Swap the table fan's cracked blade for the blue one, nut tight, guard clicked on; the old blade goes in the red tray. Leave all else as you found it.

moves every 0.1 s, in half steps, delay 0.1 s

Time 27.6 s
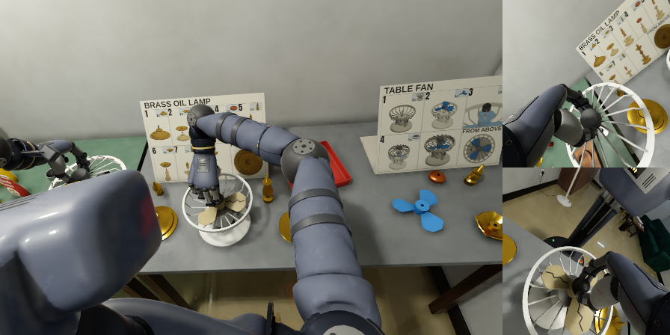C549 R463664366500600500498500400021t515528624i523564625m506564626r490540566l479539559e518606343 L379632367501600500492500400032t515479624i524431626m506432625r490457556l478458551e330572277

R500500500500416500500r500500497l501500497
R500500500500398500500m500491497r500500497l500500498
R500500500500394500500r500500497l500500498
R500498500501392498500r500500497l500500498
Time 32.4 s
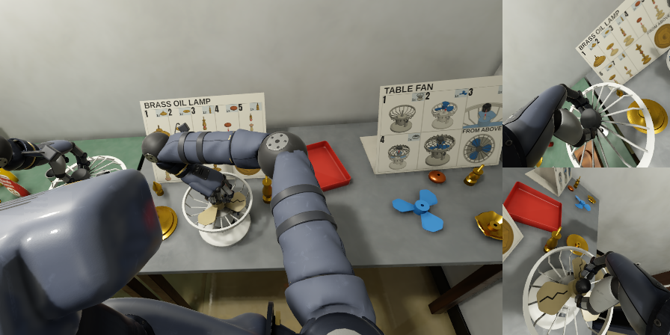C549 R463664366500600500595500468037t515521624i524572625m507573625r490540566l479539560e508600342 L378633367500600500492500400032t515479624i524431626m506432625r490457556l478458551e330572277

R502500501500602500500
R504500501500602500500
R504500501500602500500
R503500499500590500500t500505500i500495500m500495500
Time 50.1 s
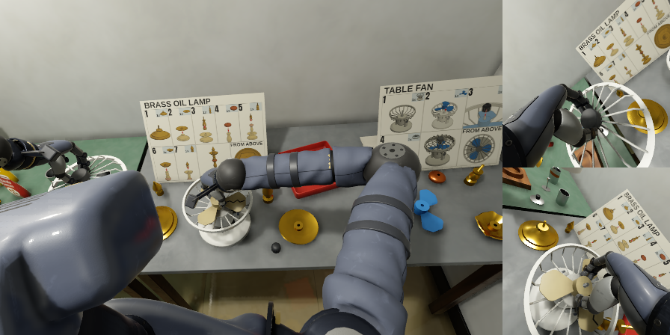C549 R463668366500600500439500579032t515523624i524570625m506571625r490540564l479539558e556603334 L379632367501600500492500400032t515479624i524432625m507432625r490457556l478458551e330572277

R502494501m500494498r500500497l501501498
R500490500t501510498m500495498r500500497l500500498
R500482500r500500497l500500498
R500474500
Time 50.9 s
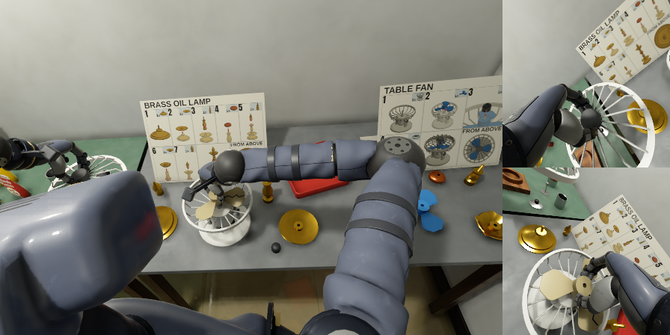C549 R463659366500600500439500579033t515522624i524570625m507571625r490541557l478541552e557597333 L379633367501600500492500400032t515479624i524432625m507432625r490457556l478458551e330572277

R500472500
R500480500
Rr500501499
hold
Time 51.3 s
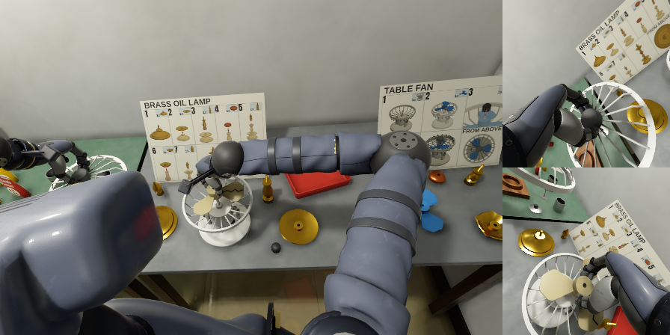C549 R463653366500600500439500579033t515522624i524570625m507571625r490542556l478542551e557595333 L379632367501600500492500400032t517480625i524432625m507433625r490457556l478458551e330572277

hold
R512500508500502500500 Lt503464488m499515494
R528498519500506500500
R551498533500510500500
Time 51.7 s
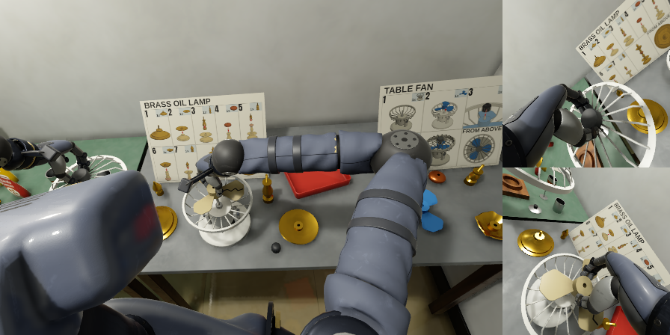C549 R465653368500600500440500580033t515522624i524570625m507571625r490543556l478542550e559595332 L378633367501600500492500400032t517479625i524432625m507433625r490457556l478458551e330572277

R572498544500514500500
R582498551500516500500
R585498556500518500500 Lt502464488
R584498558500518500500e536498473
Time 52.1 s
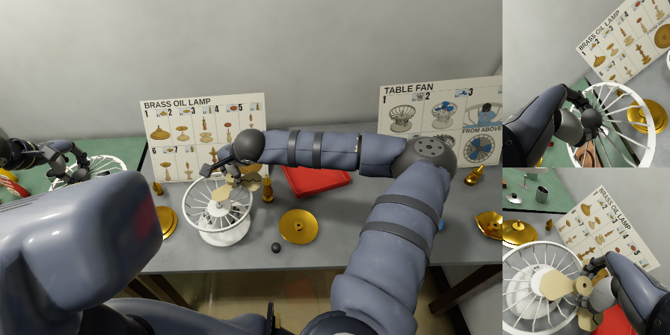C549 R480653378500600500449500586033t515522624i524570625m507571625r490543556l478542550e569595326 L379632367501600500492500400032t517479625i524432625m507433625r490457556l478458551e330572277

R585498556500518500500e531492474
R587498557501518498500e529496475
R586498559503518499500
R586498561502518501500
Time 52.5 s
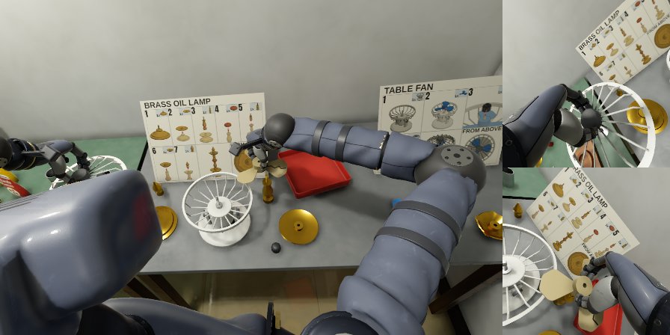C549 R497653389500600500460500591033t515522624i524570625m507571625r490543556l478542550e574594322 L379633367501600500492500400032t516479624i524432625m507433625r490457556l478458551e330572277

R586500561500518500500t500511498
R584504558500518500500t500512497m500494498
R583510556500518500500t500514497i499494498m499493498
R576524551501518498500t501515496i499493498m499492498
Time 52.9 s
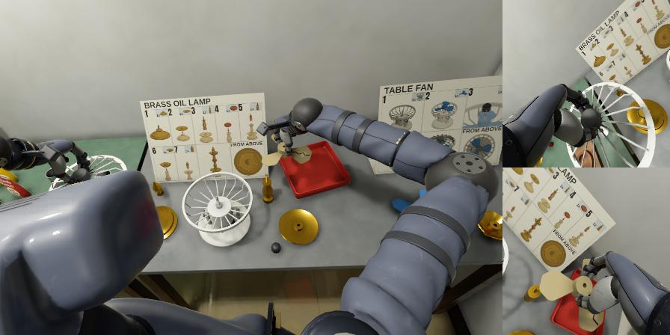C549 R518653404500600500474500597032t515523624i524570625m507571625r490543556l478542550e577597319 L379632367501600500492500400032t516479624i524432625m507433625r490457556l478458551e330572277

R566542544503518499500
R556564536502518501500
R549578530500518500500
R542582528501518498500
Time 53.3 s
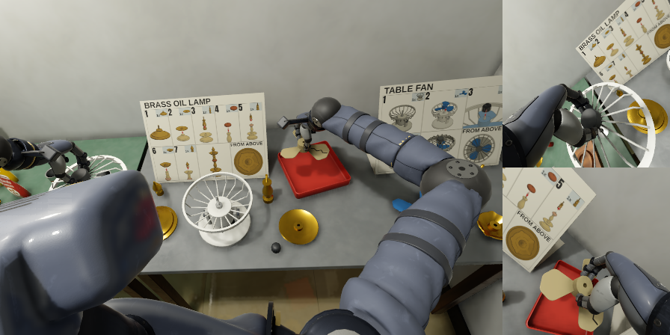C549 R532665413500600500488500599032t515523624i524569625m506571625r490543556l478542550e575603321 L379632367501600500492500400032t516479624i524432625m507433625r490457556l478458551e330572277

R535578523501516498500
R526560517502512501500
R515538511502508501500 Lt502465488
R507516504
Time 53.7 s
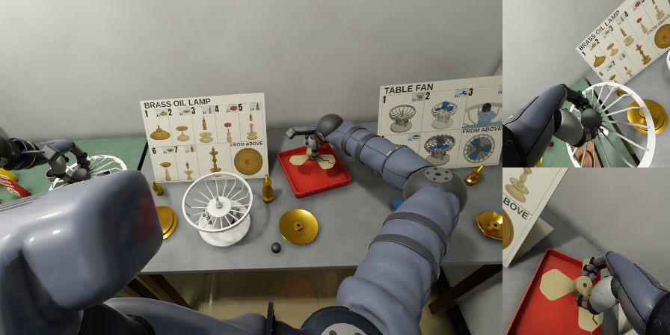C549 R539680418500600500498500600032t515523624i524569625m506571625r490543556l478542550e572610323 L379633367501600500492500400032t516479624i524432625m507433625r490457556l478458551e330572277

hold
hold
hold
R500500500
hold
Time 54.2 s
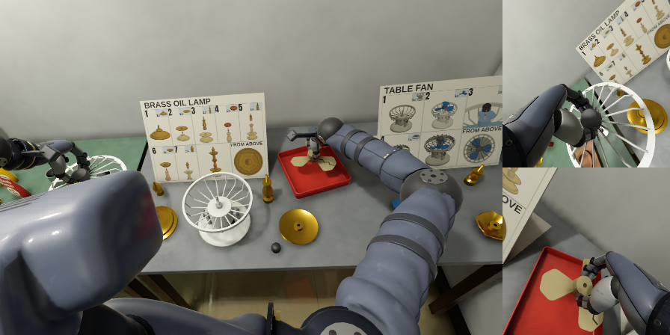C549 R540681418500600500499500600032t515523624i524569625m506571625r490543556l478542550e572610323 L379632367501600500492500400032t515479624i524432625m507432625r490457556l478458551e330572277

R501504498
R501510498
R501522496
R500532494e494508505
R500540494
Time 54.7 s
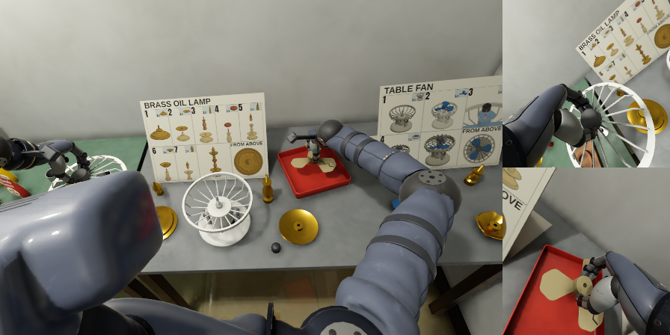C549 R540685418500600500499500600032t515523624i524569625m506571625r490543556l478542550e571611323 L379632367501600500492500400032t515479624i524432625m507432625r490457556l478458551e330572277

R499542496
R499540497
R500530500
R502522501
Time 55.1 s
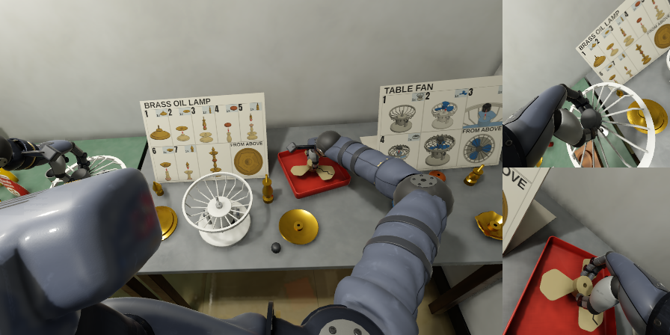C549 R540693417500600500499500600032t515523624i524569625m506571625r490543556l478542550e570615324 L379633367501600500492500400032t515479624i524432625m507432625r490457556l478458551e330572277

R500514500
R500508500
hold
hold
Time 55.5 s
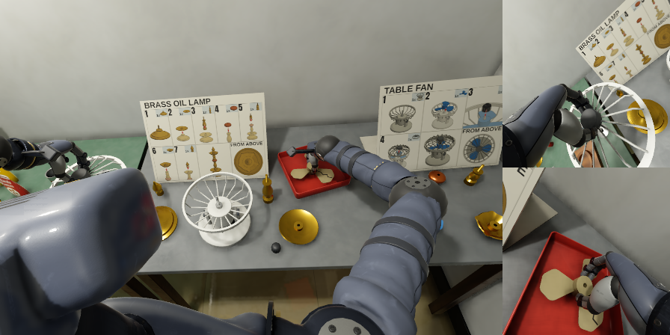C549 R540696417500600500499500600032t515523624i524569625m506571625r490543556l478542550e569617324 L379632367501600500492500400032t515479624i524432625m507432625r490457556l478458551e330572277

hold
hold
R499500497
hold
hold
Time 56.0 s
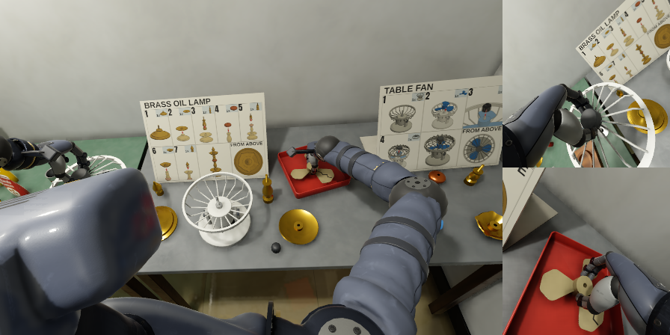C549 R540696417500600500499500600032t515523624i524569625m506571625r490543556l478542550e569616324 L379632367501600500492500400032t515479624i524432625m507432625r490457556l478458551e330572277

hold
Rt500507499i499496500m500496499
Rt499500500i500499500m500499500
Rt500499500i500501500m500502500
Rt500498500i500503500m500503500
Rt500497500i500504500m500504500
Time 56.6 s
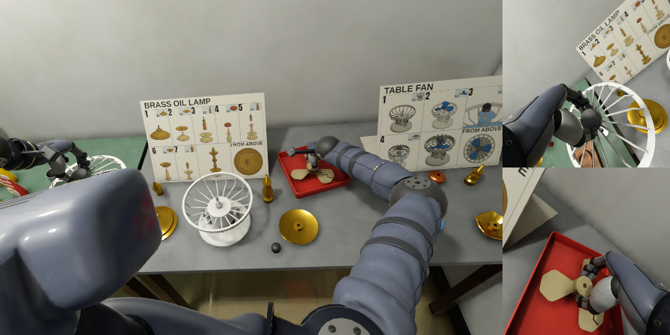C549 R540696417500600500499500600035t514521624i524570625m506572625r490543556l478542550e569616324 L379632367501600500492500400032t515479624i524432625m507432625r490457556l478458551e330572277

Rt500492500i500509500m500508500r500499502l500499501
Rt501492500i500512500m500508500r500497503l501498505
Ri500512500r500498506l500499504
Ri499508500r500499504l501498504
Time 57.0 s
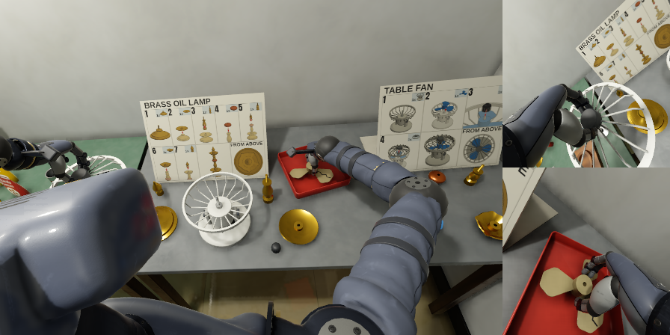C549 R540696417500600500499500600053t515513624i524581625m506581625r490540558l478540553e569616324 L379632367501600500492500400032t515479624i524432625m507432625r490457556l478458551e330572277

Rm501501500l501499504
R500494500t500499500i500498500r500500502l501499504
R501486498i500496500r500500502
R503476497r500500502
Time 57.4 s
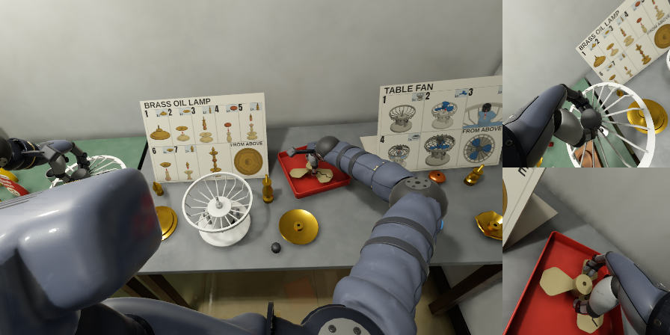C549 R540696417500600500499500600057t515512624i523586625m506582625r490540562l479539558e569616324 L379632367501600500492500400032t515479624i524432625m507432625r490457556l478458551e330572277

R510464495500502500500i500498500r500500502l500500501
R526462485500504500500r500500502
R544472472500508500500
R567484460500512500500
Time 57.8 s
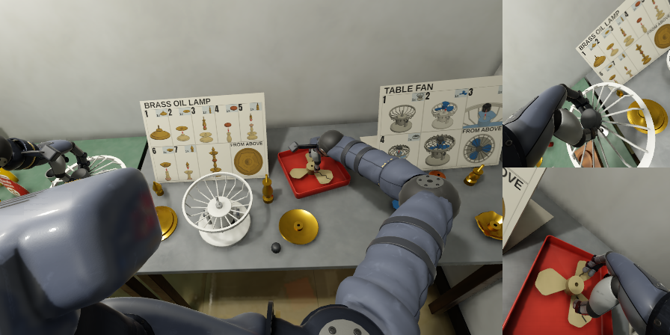C549 R542689415500600500500500600056t515511624i523582625m507582625r490540565l479539559e573613322 L378633367501600500492500400032t515479624i524432625m507432625r490457556l478458551e330572277

R580494454500512500500
R587500450500514500500
R588502448497516501500
R583500449497514501500t500499500i500501500m500501500
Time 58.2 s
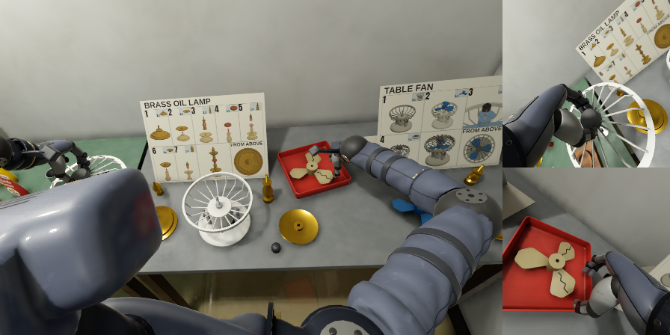C549 R559687406500600501510499599056t515511624i523582625m507582625r490540566l479539560e584610311 L379632367501600500492500400032t515479624i524432625m507432625r490457556l478458551e330572277

R580498452500514500500
R578498453500514500500 Lt504464488
R578498453500514500500
R580498452500514500500
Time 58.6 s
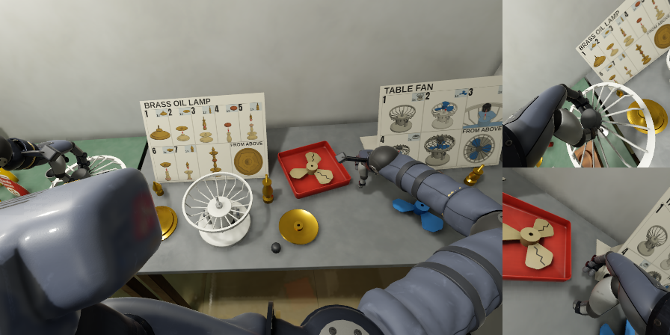C549 R579687393500600500523500597057t515511624i523583625m507583625r490540566l479539560e594609295 L379632367501600500492500400032t515479624i524432625m507432625r490457556l478458551e330572277

R583498451500516500500
R585498449498516499500
R588498448498514499500
R585498451500514500500
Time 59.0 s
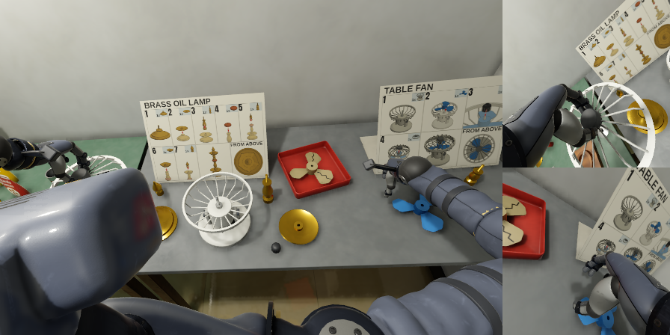C549 R598686382500600500534500594057t515511624i524583625m507583625r490540566l479539560e598607284 L379632367501600500492500400032t515479624i524432625m507432625r490457556l478458551e330572277

R577498455500514500500
R565498462500512500500
R546498473
R526498485500504500500
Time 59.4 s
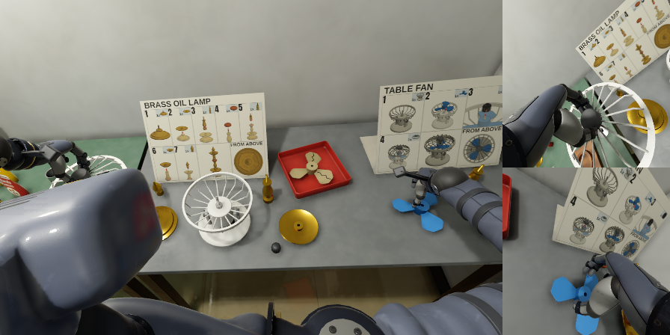C549 R613686373500600500542500591057t515511624i523583625m507583625r490540566l479539560e600606277 L379632367501600500492500400032t515479624i524432625m507432625r490457556l478458551e330572277

hold
hold
hold
hold
R504504499
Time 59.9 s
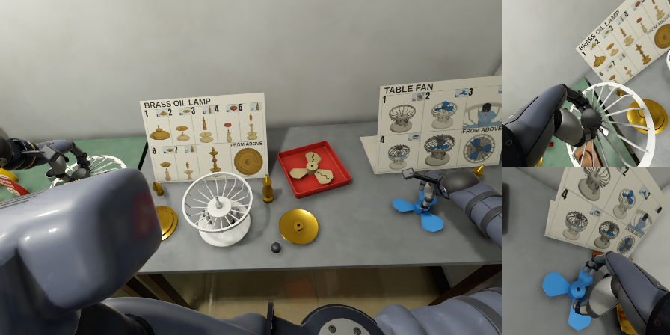C549 R616686372500600500544500590057t515511624i523583625m507583625r490540566l479539560e600606276 L379632367501600500492500400032t515479624i524432625m507432625r490457556l478458551e330572277

R511508499
R513520498
R511530499
R506538500
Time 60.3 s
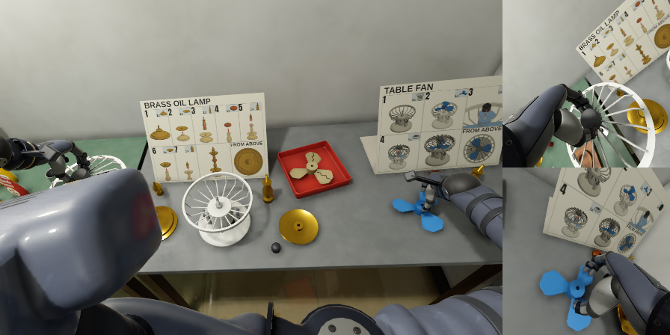C549 R618690372500600500543500590057t515511624i523583625m507583625r490540566l479539560e600607278 L379632367501600500492500400032t515479624i524432625m507432625r490457556l478458551e330572277

R503538499t500505500i500496500m500496500e496508518
R501530498t500512500i500488500m500488500e497504516
R500518500t500512500i500488500m500488500
R498510499t500511500i500488500m500488500
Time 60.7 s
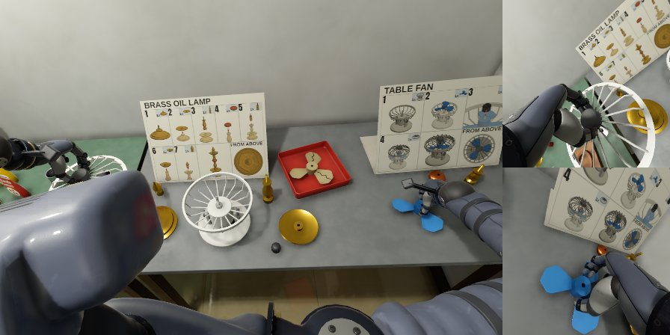C549 R618697372500600500544500590037t515520624i524573625m507573625r490540566l479539560e599609280 L379632367501600500492500400032t515479624i524432625m507432625r490457556l478458551e330572277

Rt500509500m500495500
Rt501500500i500499500m500498499
Rt501507498i499497499m499496498r500500499l500501499
Rt501514496i499494498m499493497r500500497l501500497
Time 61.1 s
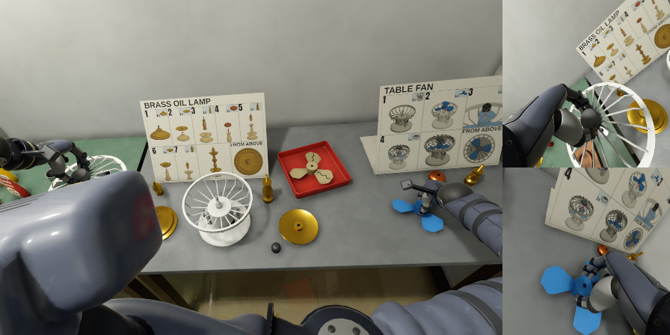C549 R618697372500600500544500590034t515521624i524570626m506571625r490540565l479539559e599609281 L379632367501600500492500400032t515479624i524432625m507432625r490457556l478458551e330572277

Rt501516496i499493498m500492497l501500497
R500498500t501517496i499491498m500491497r500500497l501500497
R500492500r500500497l500500497
R502484501
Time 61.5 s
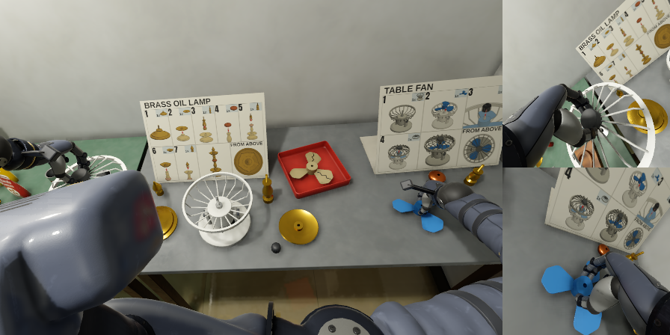C549 R618697372500600500544500590032t515523624i524569625m506570625r491540562l479539556e599609281 L379632367501600500492500400032t515479624i524432625m507432625r490457556l478458551e330572277

R500472500i499492498r500500497l500500498
R499458502
R500450500r499501498l500501498
R500450500
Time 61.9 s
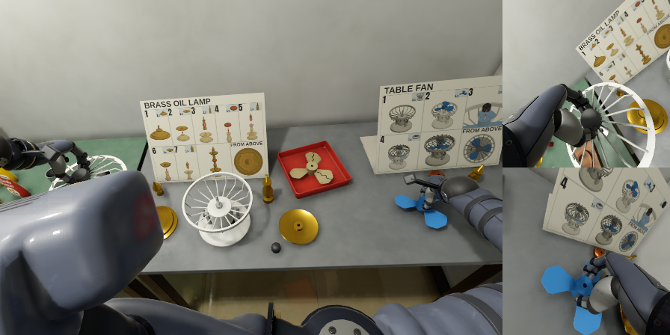C549 R618690372500600500544500590032t515523624i524569625m506570625r491540559l479539553e600607278 L379632367501600500492500400032t515479624i524432625m507432625r490457556l478458551e330572277

R500462500
R500476500r500501499l500501499
R500488500
hold
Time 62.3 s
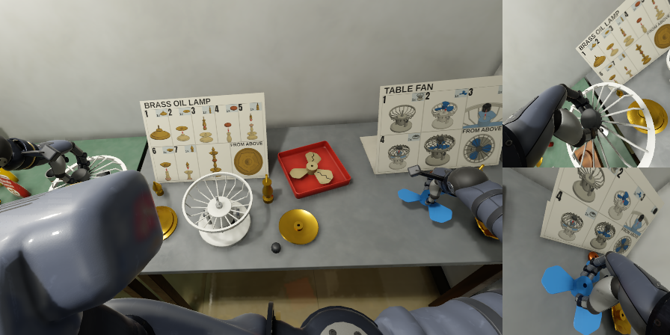C549 R618682372500600500544500590032t515523624i524569625m506570625r490541557l478541552e600605275 L379632367501600500492500400032t515479624i524432625m507432625r490457556l478458551e330572277

Rt500517496m500491498r500501499l500501499
hold
R498500499
R486494498500496500500
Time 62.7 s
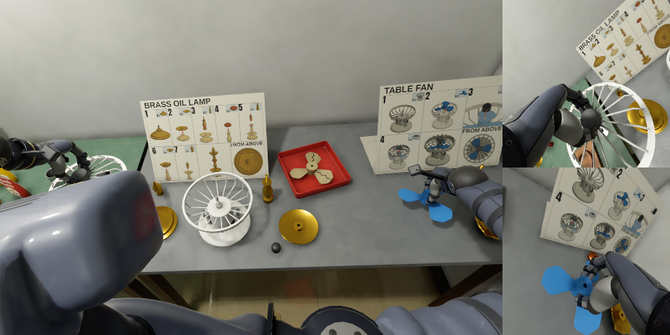C549 R618682372500600500544500590032t514523624i524569625m507570626r490542556l478542551e600605275 L379632367501600500492500400032t515479624i524432625m507432625r490457556l478458551e330572277

R467488498500492500500
R442478498500488500500
R419470498500484500500
R407464496500480500500
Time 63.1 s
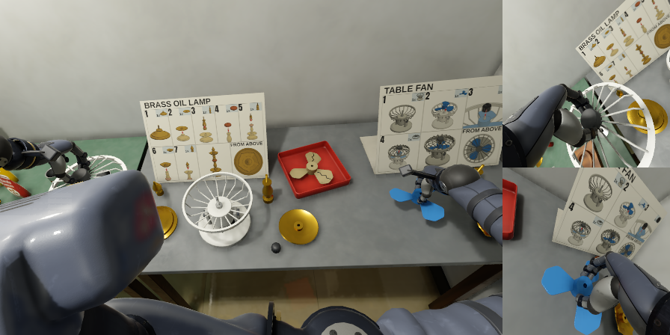C549 R606678371500600500535500594032t514523624i524569625m507570626r490542556l478542551e601604272 L379632367500600500492500400032t515479624i524432625m507432625r490457556l478458551e330572277

R403462497500478500500
R398462497500478500500
R398462497499478502500
R398462497499478502500t502517496r500501499
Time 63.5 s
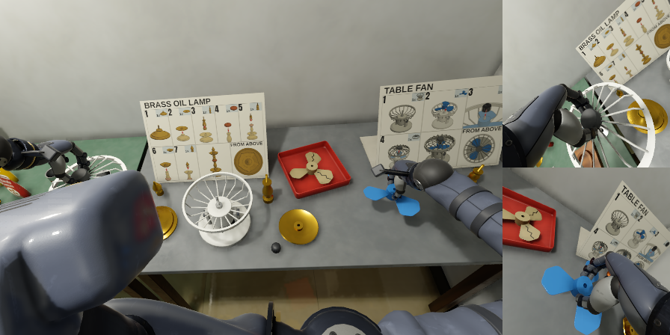C549 R584670371500600500519500598032t514523624i524569625m507570626r490542556l478542551e601603271 L379632367500600500492500400032t515479624i524432625m507432625r490457556l478458551e330572277

R398462497499478502500e500490519
R400462498500478500500e497488524
R401462496500480500500e495492530
R401462496497480501500e493494536
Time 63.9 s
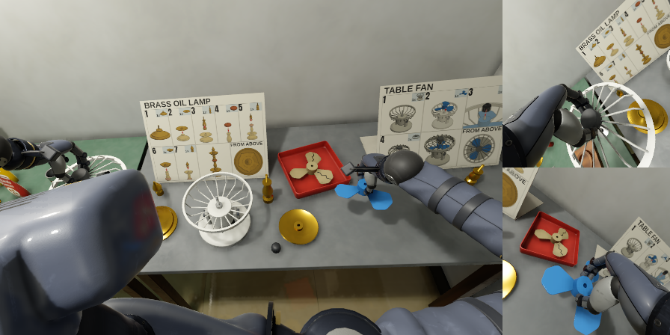C549 R564662370501600501505499600032t515523624i524569625m507570626r490543556l478542551e601601274 L379632367500600500492500400032t515479624i524432625m507432625r490457556l478458551e330572277

R400460498497478501500e492492539
R398466497500478500500e487488546
R397474495500478500500
R394482496499478502500
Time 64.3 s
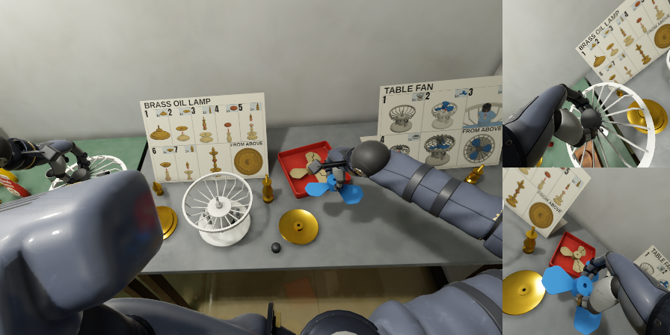C549 R539654369501600500487500599032t515523624i524569625m507570626r490543556l478542551e598599286 L379633367500600500492500400032t515479624i524432625m507432625r490457556l478458551e330572277

R392490495499480502500
R392494495500478500500
R392496495500478500500e459490575
R392496497499478502500
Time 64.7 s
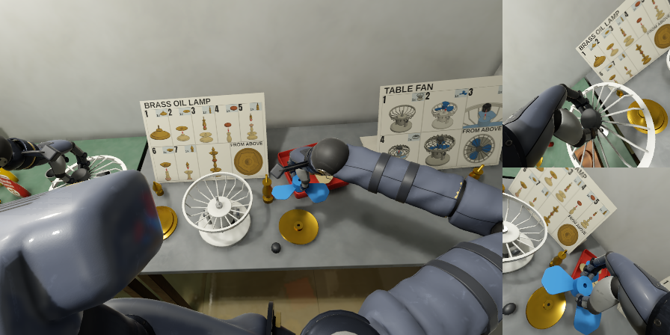C549 R518652368500600500472500596032t515523624i524569625m507570626r490543556l478542551e593598297 L379632367500600500492500400032t515479624i524432625m507432625r490457556l478458551e330572277

R392498495499478502500
R393500494500480500500
R393500494502480501500
R392502495502478501500e430496568
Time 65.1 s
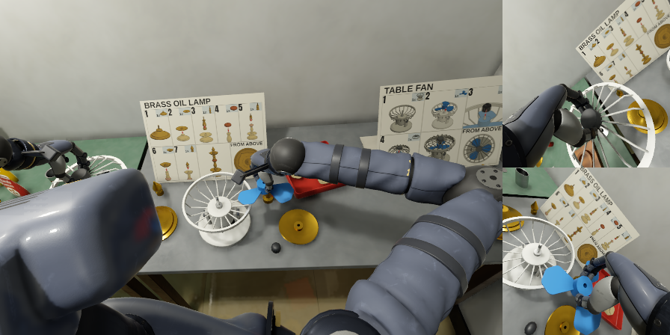C549 R491652367500600500456500590032t515523624i524569625m507570626r490543556l478542551e578597318 L379633367500600500492500400032t515479624i524432625m507432625r490457556l478458551e330572277

R394502498500478500500
R398500497499480502500
R407500496501482503500
R430502497502486501500
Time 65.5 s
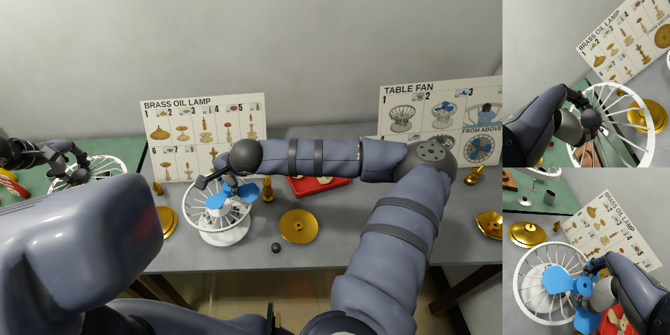C549 R469653366500600500442500582032t515523624i524569625m507570626r490543556l478542551e563597330 L378632367501600500492500400032t515479624i524432625m507432625r490457556l478458551e330573277

R455502496500490500500
R480502498
hold
Rt503517496
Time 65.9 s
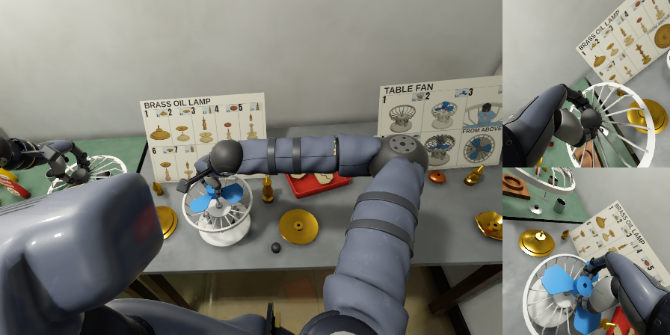C549 R462653366500600500439500579032t515523624i524569625m507570626r490543556l478542551e557597333 L378633367501600500492500400032t515479624i524432625m507432625r490457556l478458551e330573277

Lt505464488i498519494
hold
R500504500502500501500
R500508500503500499500
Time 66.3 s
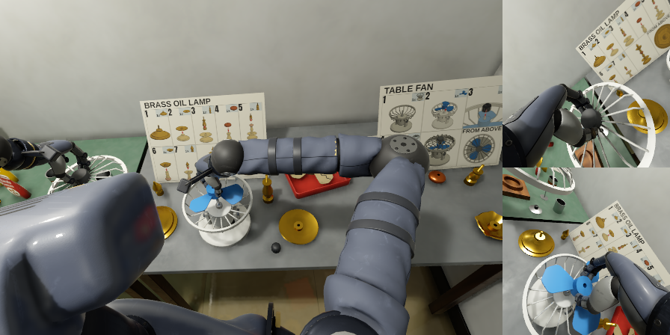C549 R463654366500600500439500579032t516522624i524569625m507570626r490543556l478542551e558598333 L378633367501600500492500400032t516479624i525432625m507433625r490457556l478458551e330573277

R501514498503500497500
R499518497505500497500
R498520499
R500518500
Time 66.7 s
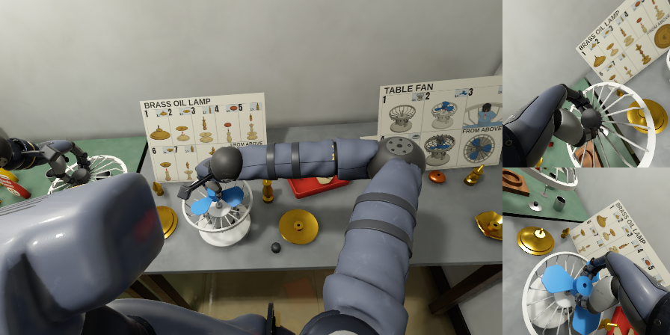C549 R462657366502600503439499579032t516522624i524569625m507570626r490543556l478542551e557600334 L379632367501600500492500400032t516479624i525432625m507433625r490457556l478458551e330573277

R502520501t500517496
R503524499
R501528498
R500530500
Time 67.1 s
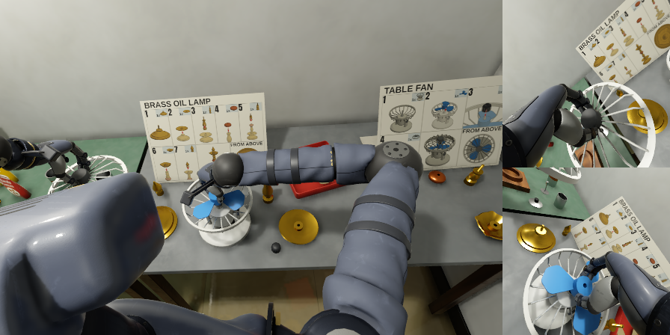C549 R463663366502600503439499579032t515523624i524569625m507570626r490543556l478542551e557603334 L379632367501600500492500400032t516479624i525432625m507433625r490457556l478458551e330573277

R500528500
R500522500
R501514498
R501506498
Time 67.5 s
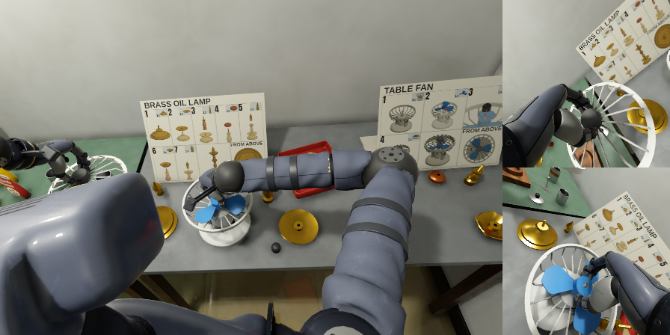C549 R463667366502600503439499579032t515523624i524569625m507570626r490543556l478542551e556606334 L379633367501600500492500400032t516479624i525432625m507433625r490457556l478458551e330573277

hold
R500502500
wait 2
Rt501513498i499494499m500493498
Rt500504499i500498499m500498499
Rt500499500i500501500m500501500
Rt500498500i500502500m500502500
Rt500497500i500503500m500503500
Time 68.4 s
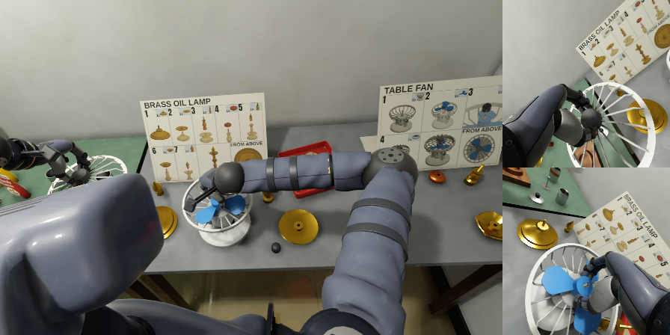C549 R463668366502600503439499579035t515520624i524570625m507571626r490543556l478542551e556606334 L379633367501600500492500400032t516479624i525432625m507433625r490457556l478458551e330573277

Rt500496500i500504500m500504500
R500500500t500493500i500509500m500509500r500498504l500498504
Rt500495500r500499503l500499503
Rr500498506l501498505
